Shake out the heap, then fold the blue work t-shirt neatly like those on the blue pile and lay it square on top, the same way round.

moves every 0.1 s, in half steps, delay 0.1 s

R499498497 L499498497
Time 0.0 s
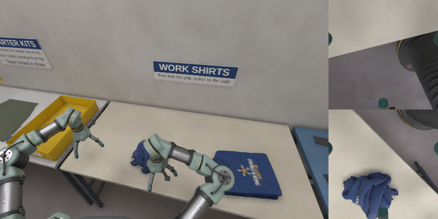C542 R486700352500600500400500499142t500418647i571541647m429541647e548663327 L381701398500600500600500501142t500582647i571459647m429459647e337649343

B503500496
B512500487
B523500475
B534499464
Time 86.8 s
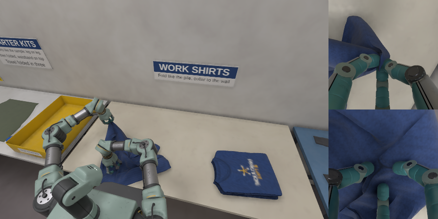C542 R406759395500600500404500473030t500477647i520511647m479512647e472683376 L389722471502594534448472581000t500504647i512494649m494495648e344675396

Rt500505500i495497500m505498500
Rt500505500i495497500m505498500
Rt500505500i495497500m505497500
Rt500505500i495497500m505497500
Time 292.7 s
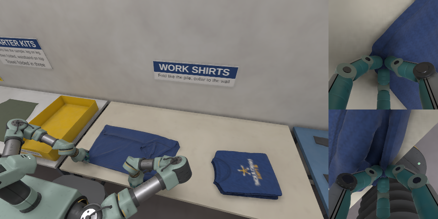C542 R451759365500600500493500400005t500490649i509505650m490506649e510671342 L352760414507595530537470588005t500511647i509495648m490495647e287669405

Rt500516492i481489488m517490489 Lt500493499i493504499m506502499
Rt500521488i474485482m524486482 Lt500496498i496502498m503501498
Rt500522488i473484481m525485482 Lt500490495i488507493m511506494
Lt500483491i480511487m519510488
Lt500479488i475514482m525513483
Lm524513484
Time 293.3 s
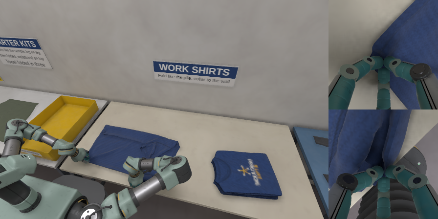C542 R451759366500600500493500400002t500492648i509506649m492505648e510671342 L352760414508595530537470588002t500509648i507496648m491496647e287669405

hold
hold
hold
L498502499
hold
hold
hold
L499504497
hold
hold
hold
L498504499
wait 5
R506482487495502501500 L498498499498498499500
R513466475486506503500 L498490499498496499500
R519450469481510505500e516464465 L497482501496496500500
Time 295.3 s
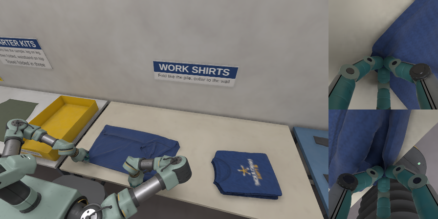C542 R451759365500600499492499400002t500492648i508506649m492505648e510671342 L352760414508595530537470588002t500509648i507496648m492496647e287670405

R520444470478512505500e513460466 L497476501496496500500
R521440477479512504500 L499474502496496500500
R521440485479510504500 L498474503496496500500
R520438494485510502500 L499474506496496500500
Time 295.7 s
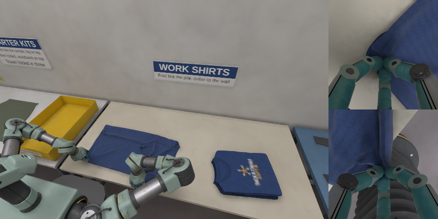C542 R454751361497599489487489401002t500492648i508506649m493505648e512665336 L352757414507596528535472589000t500509648i507496648m492499647e286668405

R521434501490508501500 L499474506493496500500e502478497
R519432507493508500500 L499472509493496500500e502476497
R520430510496508500500 L500472512493496500500
R520432514496508500500 L501474514495496501500
